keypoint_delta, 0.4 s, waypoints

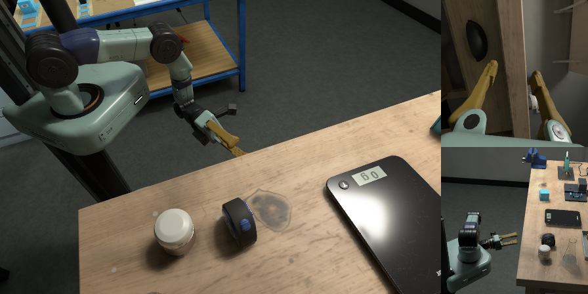R 3 498 389, 62 -10 -78, -31 -94 -13, 62. Camera 1347, -5 78 62, 100 7 0

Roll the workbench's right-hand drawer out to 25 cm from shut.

R509546479516528532567519553
